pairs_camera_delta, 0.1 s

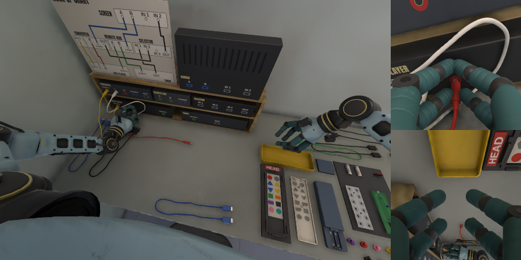R 320 39 588, -49 41 77, -22 80 -56, 20, tips 19 -18 131, 19 18 131, -19 18 131, -19 -18 131. L -302 -92 760, 16 -69 71, 95 30 8, 0, tips 19 3 131, 19 -7 132, -19 -10 131, -19 11 131. Base. Head 17 54. Camera 1422, 0 -58 -81

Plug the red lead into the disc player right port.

R: position x=+0 y=+0 z=+0 grip=+1 thumb thumb_x=+0 thumb_y=+0 thumb_z=+0 index index_x=+0 index_y=+0 index_z=+0 middle middle_x=+0 middle_y=+0 middle_z=+0 ring ring_x=+0 ring_y=+0 ring_z=+0 | L: position x=+0 y=+1 z=+1 thumb thumb_x=+0 thumb_y=-27 thumb_z=-18 index index_x=+0 index_y=+40 index_z=-31 middle middle_x=+0 middle_y=+36 middle_z=-26 ring ring_x=+0 ring_y=-37 ring_z=-26 | base forward=+0 left=+0 turn_left=+0.0
